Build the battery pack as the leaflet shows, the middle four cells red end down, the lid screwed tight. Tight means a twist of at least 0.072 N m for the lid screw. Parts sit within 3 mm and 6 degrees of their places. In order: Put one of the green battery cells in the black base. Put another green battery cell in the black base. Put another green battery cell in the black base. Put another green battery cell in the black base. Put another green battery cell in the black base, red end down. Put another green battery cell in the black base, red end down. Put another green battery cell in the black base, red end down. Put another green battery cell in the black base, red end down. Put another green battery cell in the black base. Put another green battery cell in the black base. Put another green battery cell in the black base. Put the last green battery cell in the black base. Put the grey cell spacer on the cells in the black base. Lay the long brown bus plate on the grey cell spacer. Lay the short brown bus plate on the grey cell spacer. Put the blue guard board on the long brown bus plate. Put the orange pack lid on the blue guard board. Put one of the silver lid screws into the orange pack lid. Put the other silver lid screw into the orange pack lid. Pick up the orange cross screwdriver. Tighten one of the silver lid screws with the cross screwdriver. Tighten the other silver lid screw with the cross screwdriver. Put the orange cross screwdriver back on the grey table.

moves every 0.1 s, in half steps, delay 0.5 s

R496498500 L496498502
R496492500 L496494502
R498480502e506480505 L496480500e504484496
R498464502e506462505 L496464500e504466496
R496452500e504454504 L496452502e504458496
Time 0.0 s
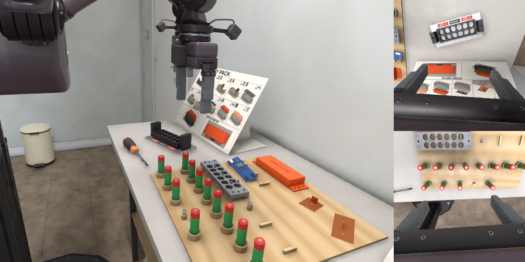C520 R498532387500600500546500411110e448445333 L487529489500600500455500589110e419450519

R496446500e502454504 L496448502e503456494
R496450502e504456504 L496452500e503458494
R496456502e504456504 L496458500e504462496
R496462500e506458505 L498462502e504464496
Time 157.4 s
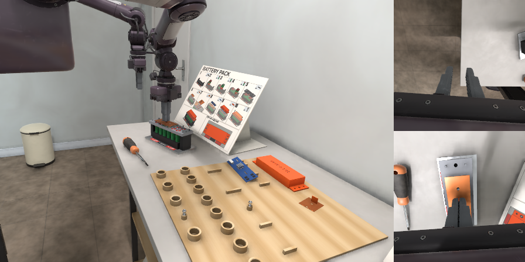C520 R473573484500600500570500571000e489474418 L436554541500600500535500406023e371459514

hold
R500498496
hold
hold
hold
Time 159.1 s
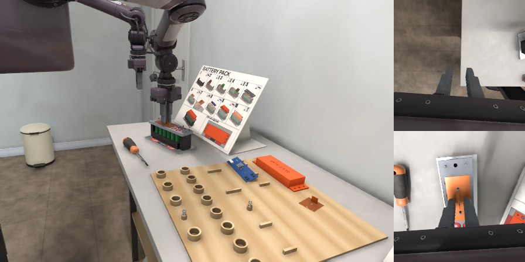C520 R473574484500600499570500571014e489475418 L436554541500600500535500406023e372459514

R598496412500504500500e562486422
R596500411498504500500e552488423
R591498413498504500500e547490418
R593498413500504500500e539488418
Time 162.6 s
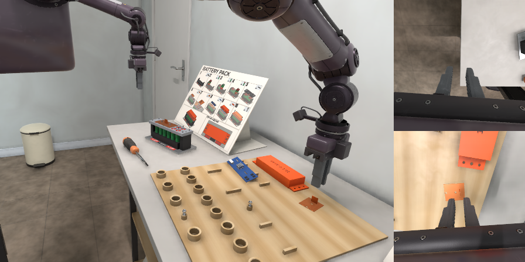C520 R577579389500600500579500561014e520476353 L437554541500600500535500406023e372459514

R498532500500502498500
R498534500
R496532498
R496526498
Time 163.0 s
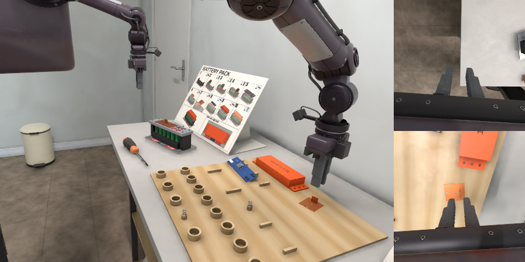C520 R577579389500600500579500561014e520476353 L437554541500600500535500406023e371459514

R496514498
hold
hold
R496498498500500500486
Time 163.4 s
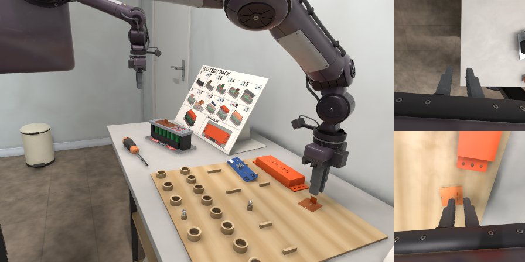C520 R577586389500600500580500560014e519480355 L437554541500600500535500406023e371459514

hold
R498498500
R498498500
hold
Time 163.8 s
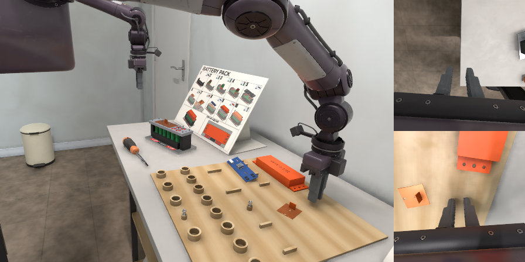C520 R577590389500600500580500560014e519482357 L437554541500600500535500406023e371459514

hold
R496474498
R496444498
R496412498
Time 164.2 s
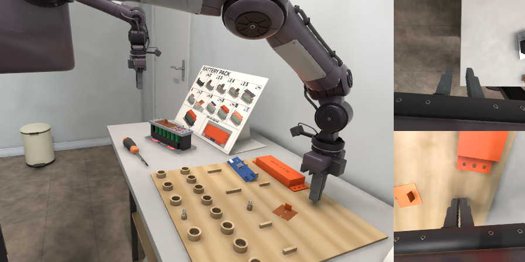C520 R577590389500600500580500560000e519482357 L437554541500600500535500406023e371459514

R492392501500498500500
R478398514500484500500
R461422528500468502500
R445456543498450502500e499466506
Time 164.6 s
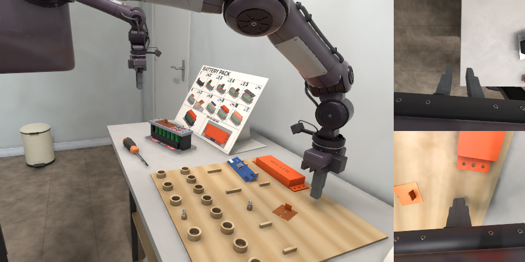C520 R577586389500600500580500560000e519481356 L437554541500600500535500406023e371459514

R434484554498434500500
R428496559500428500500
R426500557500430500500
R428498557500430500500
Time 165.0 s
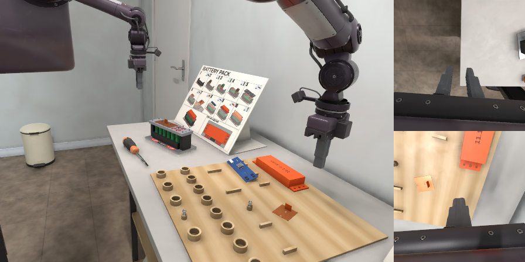C520 R575566391501600501575499567000e519470348 L437554540500600500535500406023e371459514

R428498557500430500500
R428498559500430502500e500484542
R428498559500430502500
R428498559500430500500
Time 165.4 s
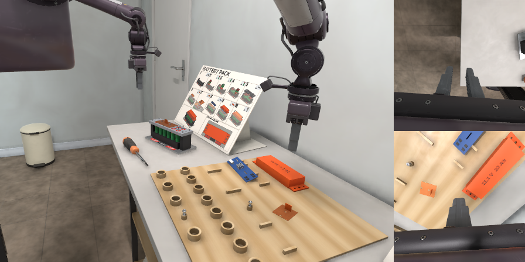C520 R561562403500600500534500594000e519465347 L437554541500600500535500406023e372458514

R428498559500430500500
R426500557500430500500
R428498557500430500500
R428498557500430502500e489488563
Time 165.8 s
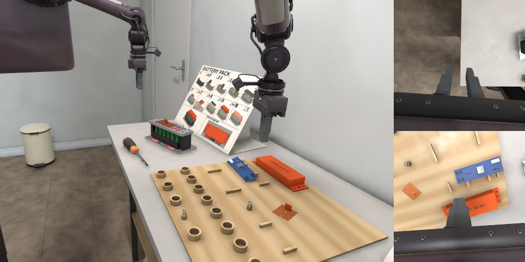C520 R545562416500600500480500598000e519462353 L437554541500600500535500406023e372459514

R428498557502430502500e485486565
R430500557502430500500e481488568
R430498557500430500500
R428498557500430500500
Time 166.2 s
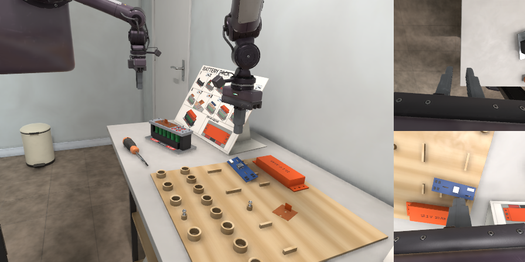C520 R530562430501600500433501574000e519459363 L437554541500600500535500406023e371459514

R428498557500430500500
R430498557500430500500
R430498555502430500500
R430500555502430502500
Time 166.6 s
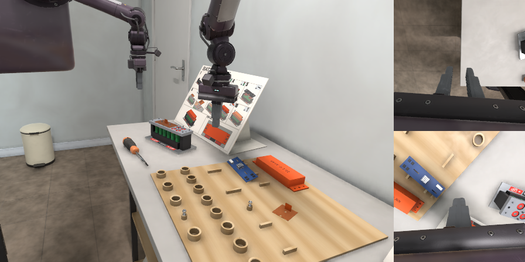C520 R514562444500600500404500528000e516456376 L436554541500600500535500406023e372459514

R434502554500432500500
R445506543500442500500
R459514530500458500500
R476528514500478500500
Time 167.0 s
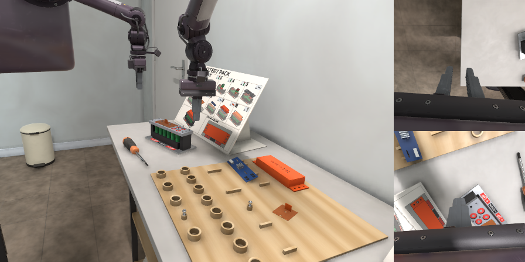C520 R499562457501600500403500474000e509454392 L436554541500600500535500406023e371459514

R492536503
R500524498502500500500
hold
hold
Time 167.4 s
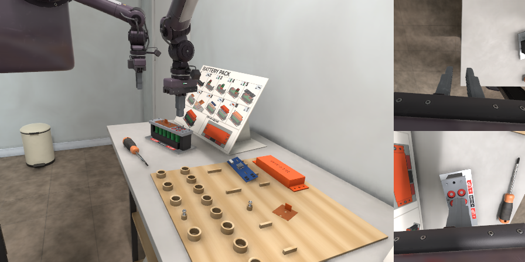C520 R486563469500600500426500433000e500453405 L436554541500600500535500406023e372459514

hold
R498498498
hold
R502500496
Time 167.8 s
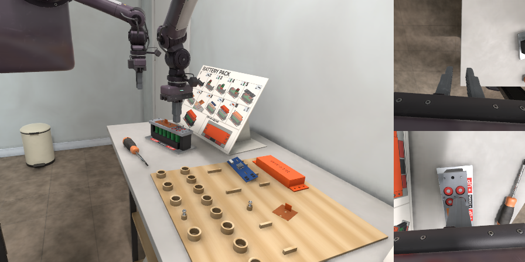C520 R484569470500600500430500428000e497457409 L437554541500600500535500406023e372458514

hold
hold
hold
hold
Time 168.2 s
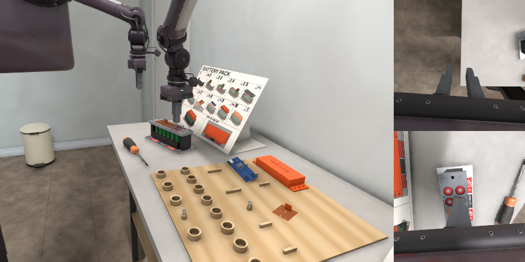C520 R484569470500600500430500429000e498457409 L436554541500600500535500406023e372458514

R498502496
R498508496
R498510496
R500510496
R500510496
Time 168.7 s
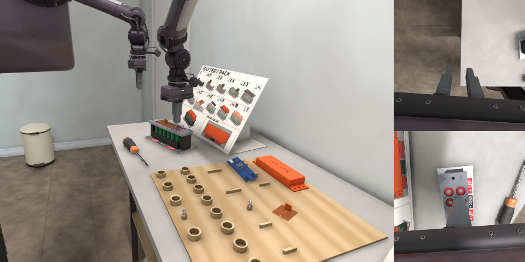C520 R484569470500600500430500429000e498457409 L436554541500600500535500406023e372458514

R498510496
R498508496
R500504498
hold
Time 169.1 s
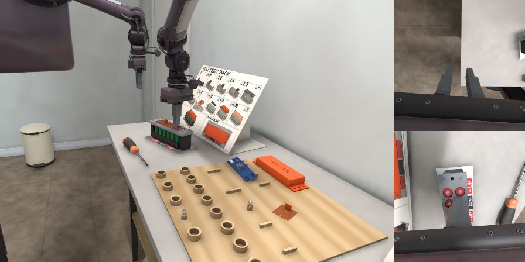C520 R484571470500600500430500429000e498458409 L436554541500600500535500406023e372459514

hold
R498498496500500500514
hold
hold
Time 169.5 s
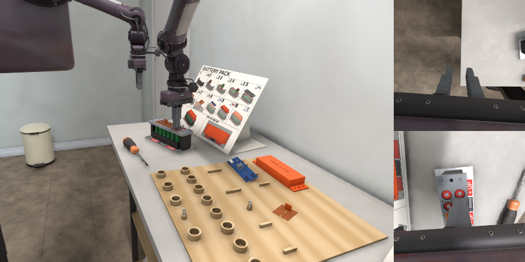C520 R484573470500600500430500429000e498460410 L436554541500600500535500406023e372458514

hold
hold
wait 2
R500482496
R500458496
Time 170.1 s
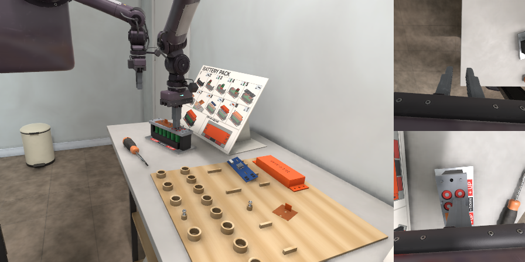C520 R484574470500600500430500429003e497460410 L436554541500600500535500406023e372458514

R514456481500516500500
R533474457500538500503
R548488441500556502500
R555496431500568502500
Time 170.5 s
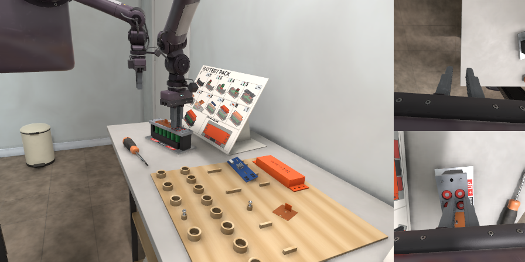C520 R484573470500600500430500429014e497460410 L436554541500600500535500406023e372458514

R558500428500572500500
R556500427500572500500
R558498428500570500500
R558498430500570500500
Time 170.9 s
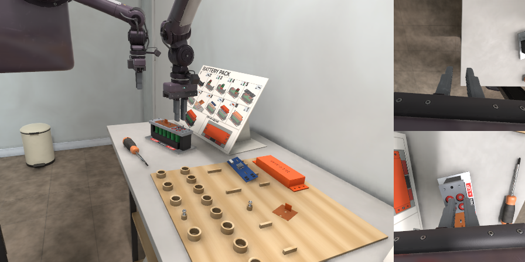C520 R488566464500600500418500443014e501455404 L436554541500600500535500406023e372458514

R558500428500572500500
R558500428500572500500
R558498428500572500500
R558498428500570500500e509506435
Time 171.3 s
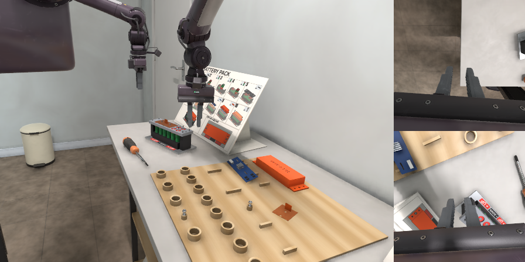C520 R501566449500600500400500495017e512457388 L437554541500600500535500406023e372459514

R558500428498570500500
R558498430498572500500
R558500430500572498500
R558500430500570498500 L498498498
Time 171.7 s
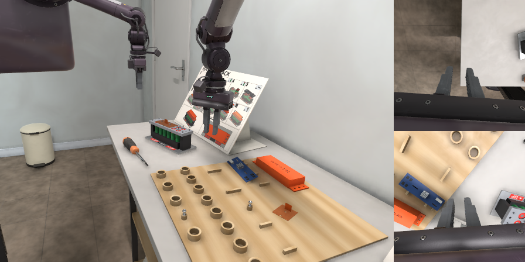C520 R514566433500600500412499548017e518460370 L436554541500600500535500406023e371459514

R556498429500570500500
R558498430500572500500
R558500430500570500500e492508461
R556500429500570500500e491506467
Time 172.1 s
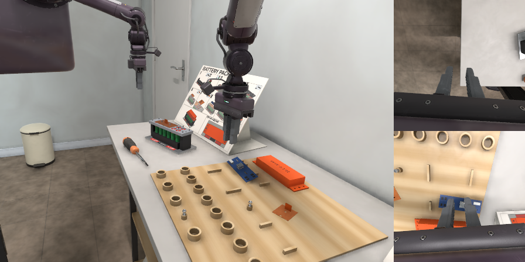C520 R527566418500600500451500587017e519462354 L437554541500600500535500406023e371459514

R555498431500570500500e491506469
R555498431498570500500
R548502441498566500500
R537510454500562498500
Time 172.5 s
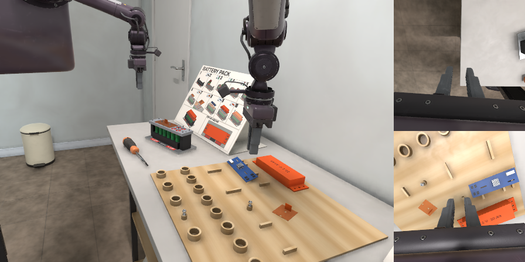C520 R539566402500600500503500600017e517465339 L437554541500600500535500406023e371459514

R526526466500540498500
R517542476500516500500
R507550487
R502548496
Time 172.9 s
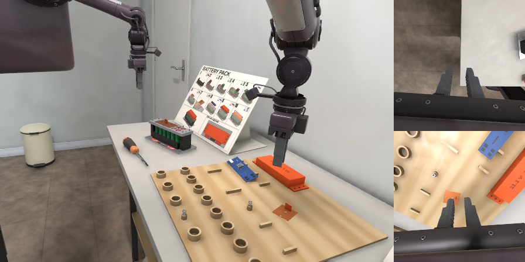C520 R552566387499600500554500584017e515467330 L437554541500600500535500406023e372459514

R498532500
hold
hold
R496498498
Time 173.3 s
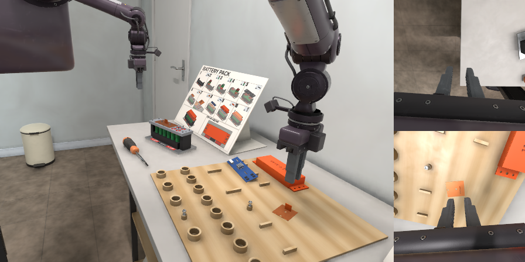C520 R557573380499600500574500568017e514470329 L437554541500600500535500406023e372459514

hold
hold
hold
R496498502
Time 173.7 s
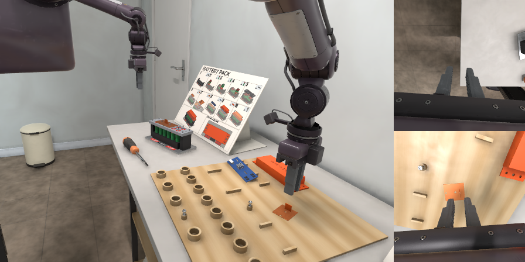C520 R558579380500600500573500568017e515472331 L437554541500600500535500406023e372459514

hold
hold
R498512498
R498526498
R498532500
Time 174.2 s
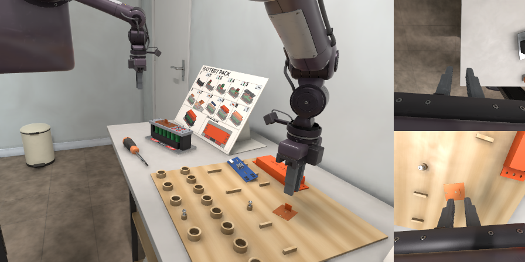C520 R558579380500600500573500568017e515472331 L437554541500600500535500406023e372459514

R500534500
R498532500e507508525
R498524498
R498510500500498498500
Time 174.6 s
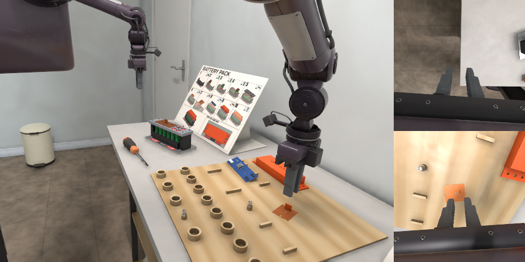C520 R557581380500600500573500568017e515472331 L437554541500600500535500406023e372459514

R496502500
hold
R498498500500500500483
hold
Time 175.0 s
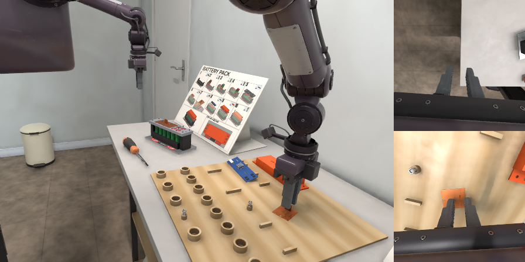C520 R558589380499600500573500568017e516475335 L437554541500600500535500406023e372459514

hold
hold
hold
hold
hold
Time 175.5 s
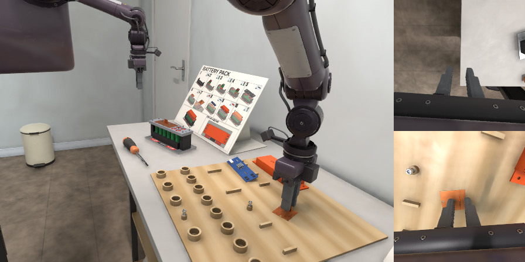C520 R558590380500600500573500569017e517475336 L437554541500600500535500406023e372459514

hold
hold
hold
R498496500
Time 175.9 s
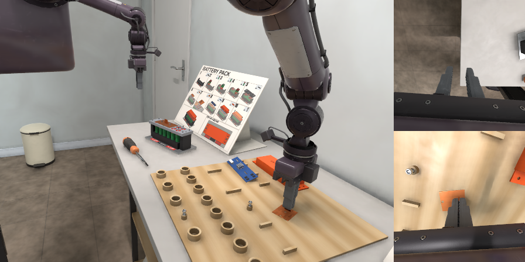C520 R558590380500600500573500569000e517475336 L437554541500600500535500406023e372459514

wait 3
R498474498
R498446498
R496416500
R494396501500498500500
R484400514500488500500
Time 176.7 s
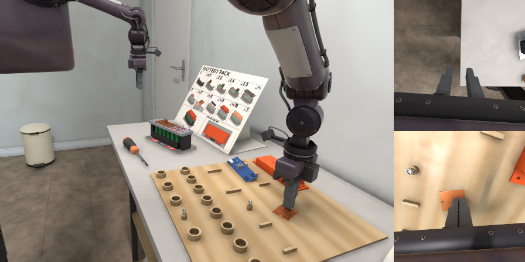C520 R558590380500600500573500569000e517475336 L437554541500600500535500406023e372459514

R471422529500472500500
R457454548498452500500
R448480559498438500500e512480537
R443494564500430502500
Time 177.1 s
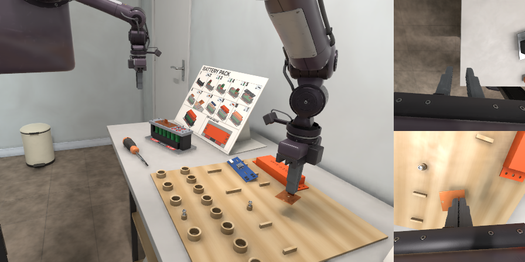C520 R558576380500600500573500569000e515472331 L437554541500600500535500406023e372459514

R441498564500430502500
R439500564500432500500
R441498566500432500500
R441498566500432500500
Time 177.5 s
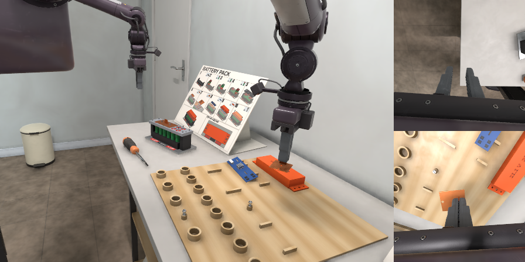C520 R551562388501600500551500586000e514467328 L437554541500600500535500406023e372459514

R441498566500432500500e509486565
R443498564500430500500e507486569
R443498564500430500500e503484569
R441500564502432502500
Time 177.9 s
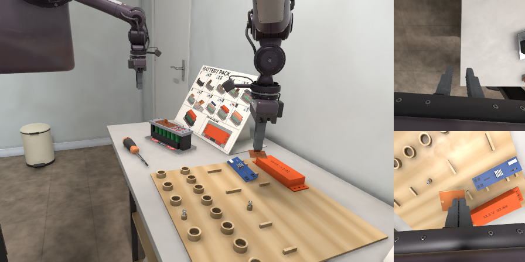C520 R539562403500600500500500600000e517464337 L437554541500600500535500406023e372459514

R441498564500432500500
R443498564500432500500
R443498564500432500500
R443498564502432500500
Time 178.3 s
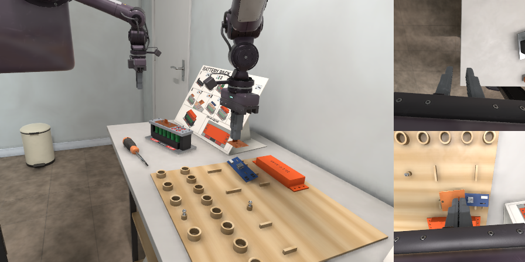C520 R527562418501600500449501586000e519461350 L437554541500600500535500406023e372458514

R441498564502432502500
R443498564500432500500e471488583
R443498564500432500500e465484583
R443498564502432500500e464492575
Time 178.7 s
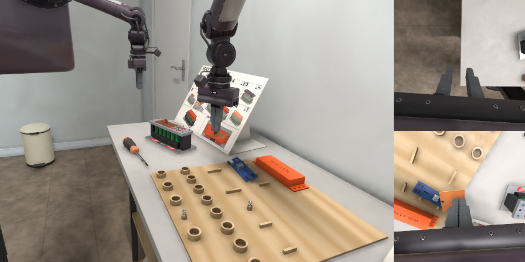C520 R514562433500600499413501548000e518459365 L436554541500600500535500406023e371459514

R443498562502432500500
R443500561500432500500
R448500557500434500500
R457506548500444500500
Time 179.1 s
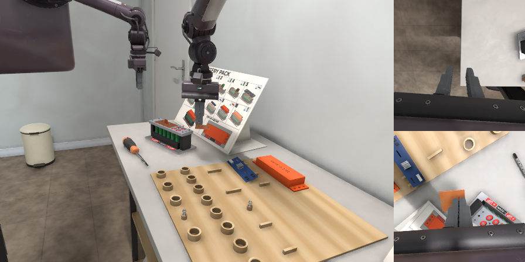C520 R502562448500600500400500498000e514456382 L437554541500600500535500406023e371459514

R468514535502460500500
R482528516502480500500
R494534503
R498524498
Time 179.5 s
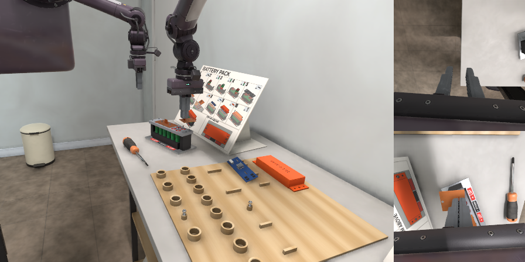C520 R489562463500600500415500448000e506455398 L436554541500600500535500406023e371459514

hold
R500500496500500500500
R498498496
hold
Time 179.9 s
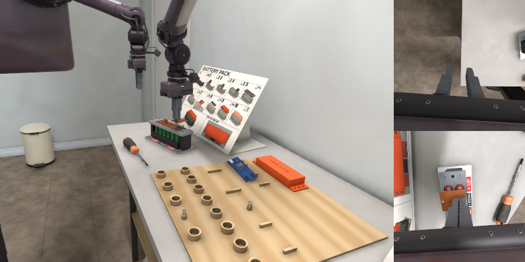C520 R484567470500600500431500428000e499456407 L436554541500600500535500406023e371459514

R500502496
R503508494
R501510494
R500508496
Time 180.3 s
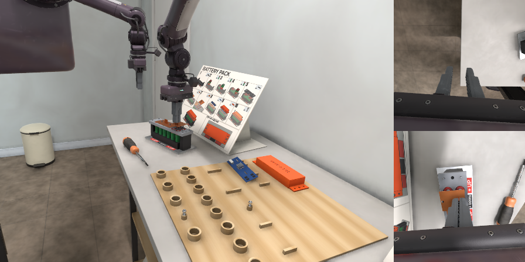C520 R484569470500600500431500428000e499458408 L436554541500600500535500406023e371459514

R500508498
R500508498
R498508496
R498508496
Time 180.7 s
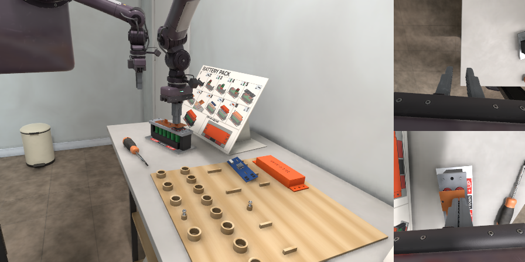C520 R484570470500600500430500428000e499459408 L436554541500600500535500406023e371459514

hold
R500502498
hold
hold
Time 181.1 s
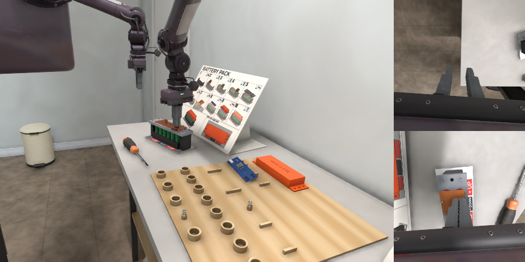C520 R484573470500600500430500428000e498460409 L436554541500600500535500406023e371459514

R500498498
hold
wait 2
R498498496500500500514
hold
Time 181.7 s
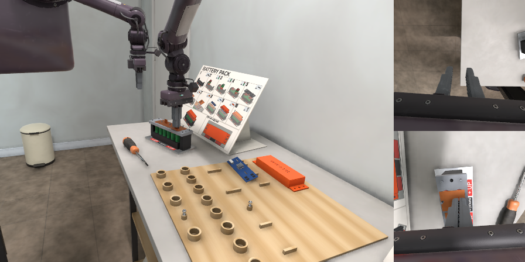C520 R484573470500600500430500428000e498461409 L436554541500600500535500406023e372459514

hold
hold
hold
R500484496
